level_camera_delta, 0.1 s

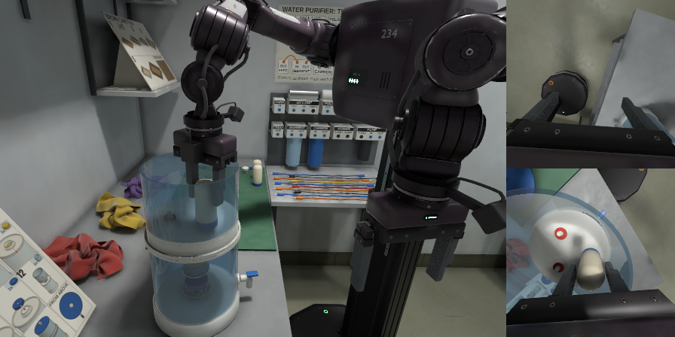R -82 251 496, 0 100 0, 85 0 -52, 49. L 210 276 319, 0 100 1, -98 0 -19, 110. Base. Camera 1322, 1 36 93, 100 -3 0

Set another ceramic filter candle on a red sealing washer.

R500496500 L500500500 B500500500
